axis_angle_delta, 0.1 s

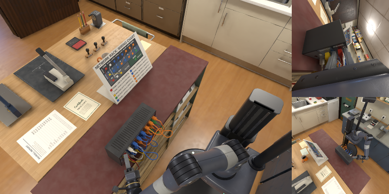R 356 -425 991, -62 -78 0, 0 0 100, 27. Base. Camera 574 -154 2005, -47 -33 -82, -58 82 0

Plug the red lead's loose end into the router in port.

position: 0.0 0.4 -0.1; rotation: -0.57 -0.36 -0.74 0.7
